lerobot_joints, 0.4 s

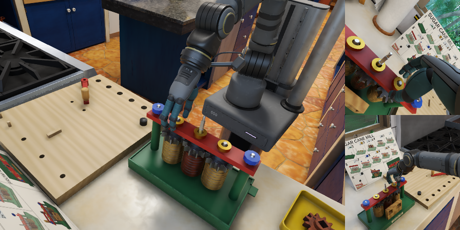R joints -21 4 -20 105 8 35 -10, 521 39 157, 0 0 -100, 99 12 0, 42, tips 13 11 104, 17 66 105, 3 67 106. Torso joints 532. Base. Camera 846 267 471, -63 -48 -61, -67 74 11
{"j1.pos": -21.1, "j2.pos": 4.1, "j3.pos": -19.7, "j4.pos": 104.7, "j5.pos": 7.8, "j6.pos": 34.6, "j7.pos": -10.0, "grip.pos": 52, "thumb_x.pos": 13.2, "thumb_y.pos": 11.5, "thumb_z.pos": 104.1, "index_x.pos": 17.3, "index_y.pos": 65.9, "index_z.pos": 105.3, "middle_x.pos": 3.3, "middle_y.pos": 66.8, "middle_z.pos": 105.5, "t1.pos": 531.6, "forward.pos": 0.0, "left.pos": 0.0, "turn_left.pos": 0.0}

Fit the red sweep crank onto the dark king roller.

{"j1.pos": -21.1, "j2.pos": 2.9, "j3.pos": -19.7, "j4.pos": 102.1, "j5.pos": 6.7, "j6.pos": 38.3, "j7.pos": -9.1, "grip.pos": 43, "thumb_x.pos": 13.3, "thumb_y.pos": 18.3, "thumb_z.pos": 104.1, "index_x.pos": 17.3, "index_y.pos": 61.8, "index_z.pos": 105.3, "middle_x.pos": 3.3, "middle_y.pos": 63.9, "middle_z.pos": 105.0, "t1.pos": 531.6, "forward.pos": -0.2, "left.pos": -0.1, "turn_left.pos": 0.0}
